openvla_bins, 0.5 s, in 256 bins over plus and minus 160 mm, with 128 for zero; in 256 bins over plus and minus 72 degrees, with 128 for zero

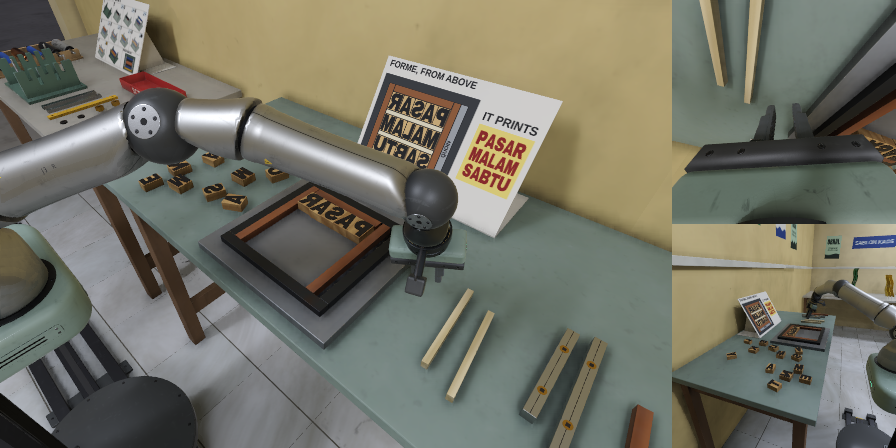R 161 87 679, 20 53 82, -96 -7 28, 24. Base. Camera 587, -1 -75 -66

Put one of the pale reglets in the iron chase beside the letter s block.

156 167 109 147 151 154 55 128 128 128
